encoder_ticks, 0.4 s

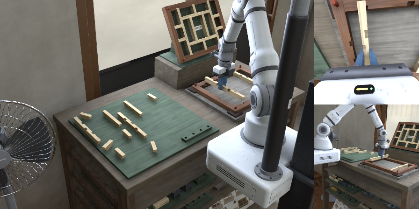R joints 31 38 109 2 31 146, 539 -264 77, -1 0 -100, 1 -100 0, 15. Torso joints 588. Camera -490 996 996, 65 -53 -54, -63 -78 1
2404,2482,3293,2071,2400,3714,15,588

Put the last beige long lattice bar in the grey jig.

2406,2496,3289,2073,2387,3720,0,588
